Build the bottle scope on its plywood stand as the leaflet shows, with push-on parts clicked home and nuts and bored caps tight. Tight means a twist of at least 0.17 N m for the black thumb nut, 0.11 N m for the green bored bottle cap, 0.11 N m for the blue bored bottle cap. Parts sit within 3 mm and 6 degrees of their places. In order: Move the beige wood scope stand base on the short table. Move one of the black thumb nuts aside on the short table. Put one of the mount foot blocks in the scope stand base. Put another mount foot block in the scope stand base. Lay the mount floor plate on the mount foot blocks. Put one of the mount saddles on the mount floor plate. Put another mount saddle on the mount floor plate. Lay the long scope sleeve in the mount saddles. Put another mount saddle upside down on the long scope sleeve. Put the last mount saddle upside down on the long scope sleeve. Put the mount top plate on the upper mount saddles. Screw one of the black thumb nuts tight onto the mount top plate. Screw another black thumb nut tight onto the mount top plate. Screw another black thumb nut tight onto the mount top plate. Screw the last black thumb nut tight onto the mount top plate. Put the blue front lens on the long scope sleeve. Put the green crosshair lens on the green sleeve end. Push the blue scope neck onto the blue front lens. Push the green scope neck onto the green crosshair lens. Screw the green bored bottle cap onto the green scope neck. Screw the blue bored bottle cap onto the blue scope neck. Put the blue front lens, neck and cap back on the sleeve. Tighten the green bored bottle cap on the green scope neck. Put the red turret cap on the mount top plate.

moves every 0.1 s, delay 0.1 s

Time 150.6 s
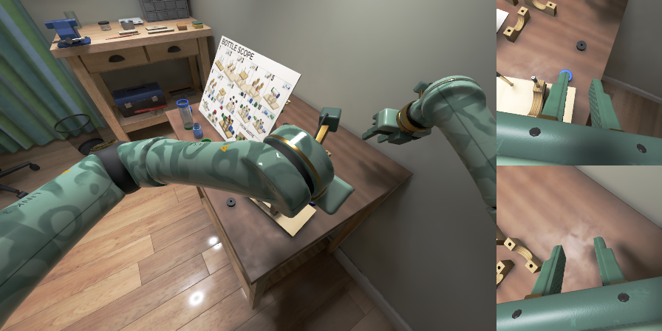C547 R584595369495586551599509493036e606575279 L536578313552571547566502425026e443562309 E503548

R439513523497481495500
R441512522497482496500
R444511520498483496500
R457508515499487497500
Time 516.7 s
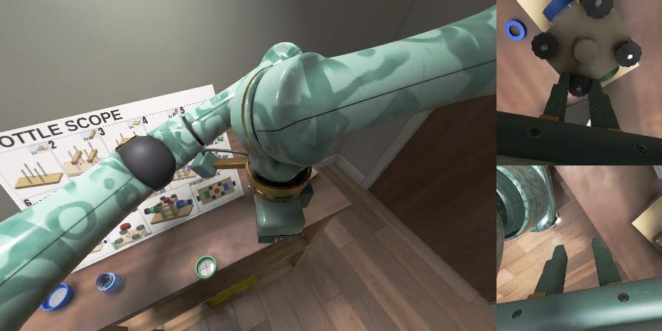C547 R506578290500600500494500600031e577512299 L515591344501600500482500402025e456558308 E503548

hold
hold
L500497499500488500500
L499495499500466500500
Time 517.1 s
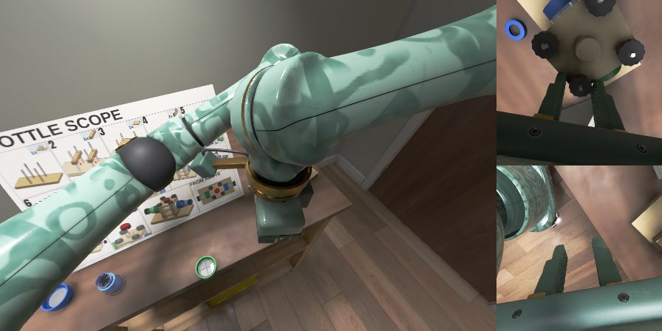C547 R506578290500600500494500600031e577511299 L515592344500600500484500401031e456559308 E503548

L499495500500450500500
L500495500500445500500
L500496500500446500500
L499498500500446500500
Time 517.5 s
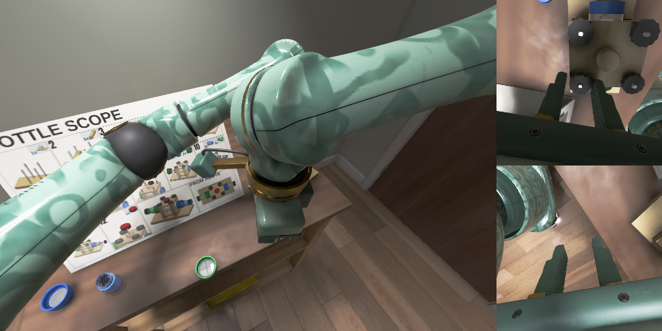C547 R506578290500600500494500600031e577511299 L515590344500600500554500416031e454553310 E503548

L500499499500445500500
L500499499500445500500
L500499499500446500500
L500499500500446500500
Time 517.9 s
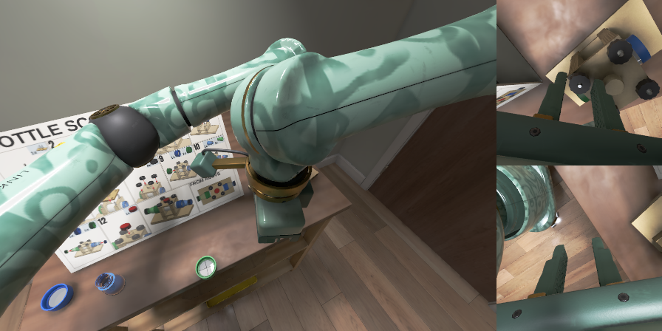C547 R506578290500600500494500600031e577512299 L515590344499600500599501484031e452547311 E503548

L500499500500446500500
L500499499500446500500
L500499499500446500500
L500499499500446500500
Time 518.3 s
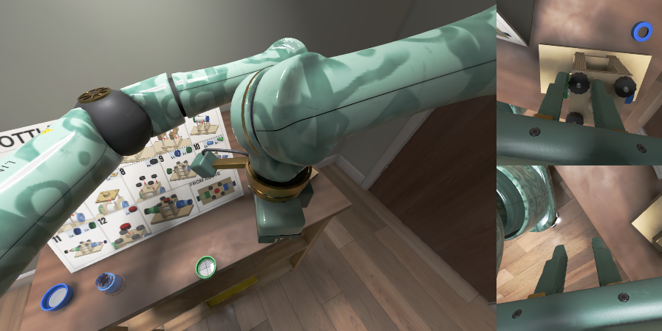C547 R506578290500600500494500600031e577511299 L515590344499600499579501562031e451541312 E503548

L500499499500445500500
L500499499500446500500
L500499499500446500500
L500500499500445500500
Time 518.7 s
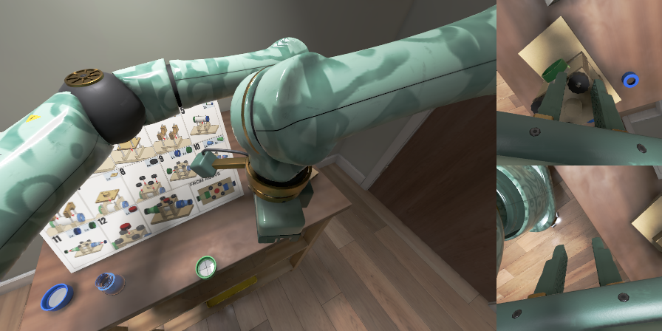C547 R506578290500600500494500600031e577511299 L515590344499600499497501600031e451534311 E503548

L500500500500446500500
L500499500500446500500
L500499499500446500500
L500499499500446500500
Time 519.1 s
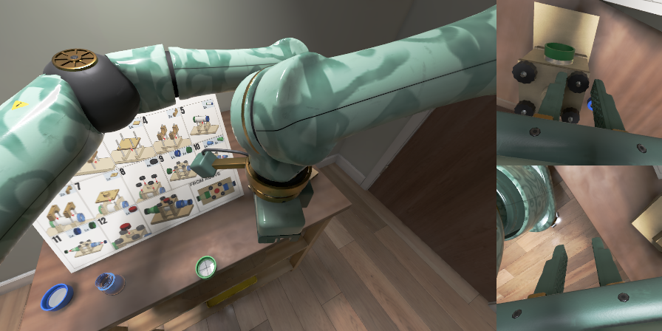C547 R506578290500600500494500600031e577511299 L515590344499600499424500565031e451528311 E503548

L500499499500445500500
L500501499500445500500
L500503499500446500500
L500505500500446500500
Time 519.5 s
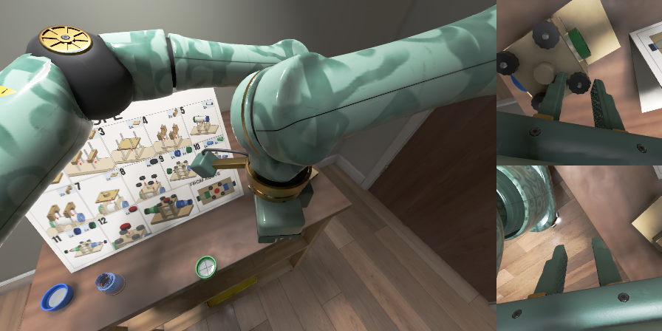C547 R506578290500600500494500600031e577512299 L515590344500600499400500498031e452524310 E503548

L500504500500458500469
L500502500501479500500
L500500499
hold
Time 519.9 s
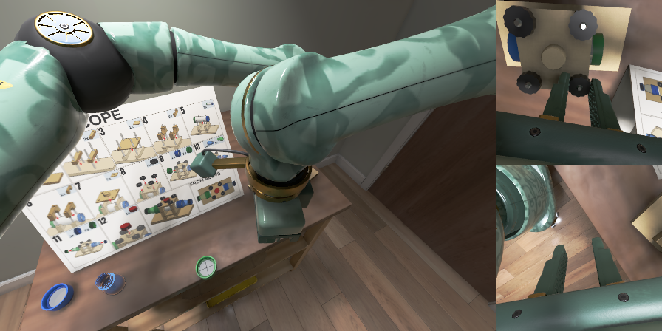C547 R506578290500600500494500600031e577512299 L515592344500600499413499450024e454521309 E503548

L500500499500513499500
L500500499500535499500
L500500499500550500500
L500500499500555500500
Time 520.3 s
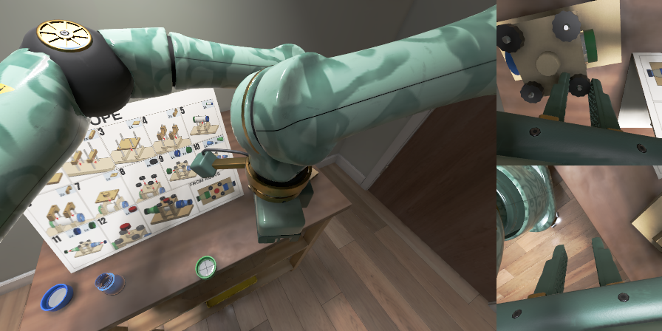C547 R506578290500600500494500600031e577511299 L515592344500600499402500482024e453523309 E503548

L500500499500556500500
L499500499499555500500e498513502
L499500499499555500500
L499500500500555500500
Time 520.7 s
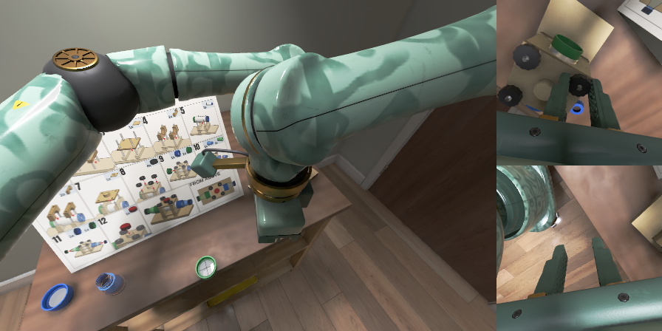C547 R506579290500600500494500600031e577512299 L515592344500600499421501562024e451529311 E503548

L499500500500555500500
L499500500500555500500
L500500500500554500500
L500500500500555500500
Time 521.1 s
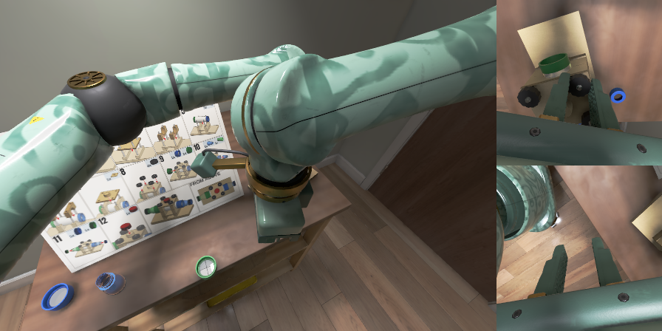C547 R506579290500600500494500600031e577512299 L515592344499600499503501600024e451537312 E503548

L500500499500555500500
L500500499500555500500
L500500499500554500500
L500500500500554500500
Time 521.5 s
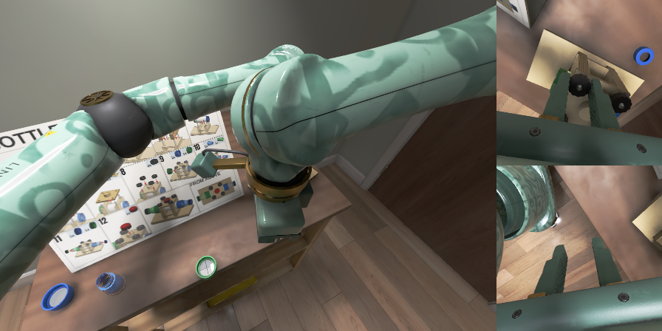C547 R506579290500600500494500600031e577512299 L515592344499600499569501572024e451542312 E503548

L500500500500554500500
L500500499500555500500
L501500499500555500500
L501500499499555500500
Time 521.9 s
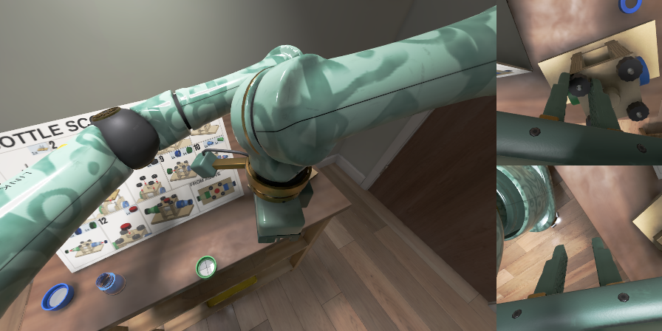C547 R506579290500600500494500600031e577512299 L514592344499600500600501498024e451548311 E503548

L501500499499554500500
L501500499500554500500
L501500499500555499500
L501500499500555499500
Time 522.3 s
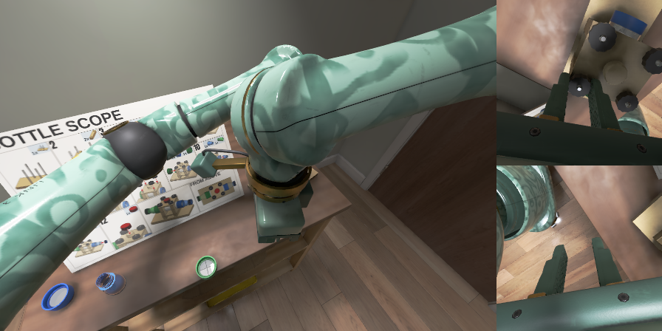C547 R506579290500600500494500600031e577512299 L514592344499600500566500425024e453553310 E503548

L501500499500555499500
L501500499500554500500
L501500498500542500500
L501500498500520500500
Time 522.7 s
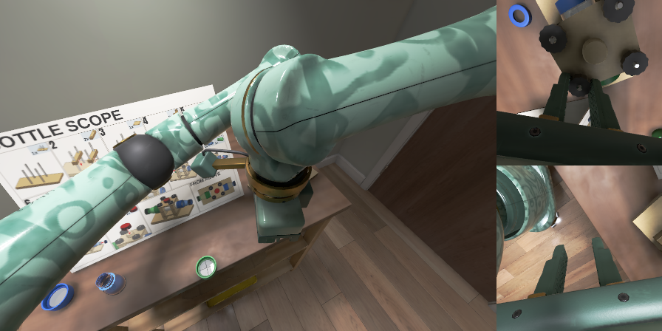C547 R506579290500600500494500600031e577512299 L514592345500600500486500401024e456558308 E503548

hold
hold
L501500498500500500514
L501500498500500499507
hold
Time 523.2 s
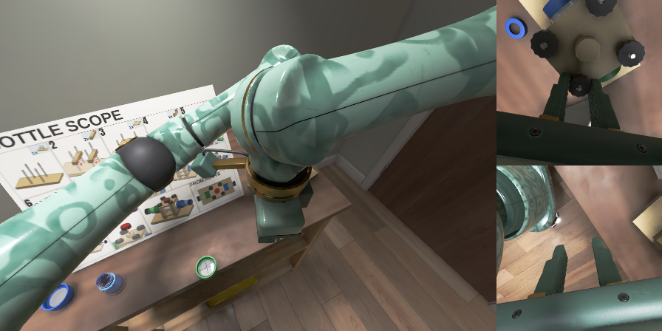C547 R506579290500600500494500600031e577512299 L514592345500600500481500402024e456559308 E503548

hold
L501499499500496500500
L501497499500476500500
L501494499500454500500
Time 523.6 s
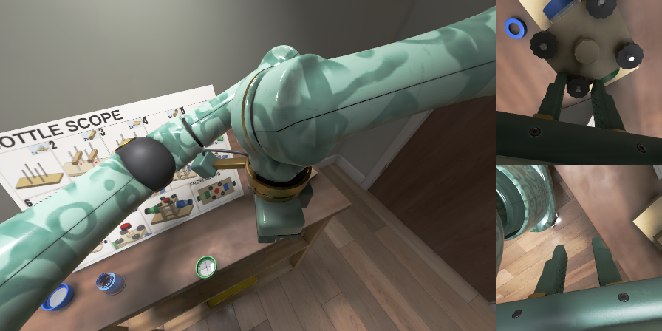C547 R506579290500600500494500600031e577512299 L515592344500600500496500400031e455558309 E503548

L501494499500444500500
L500495499500442500500
L500497500500442500500
L500498500500443500500
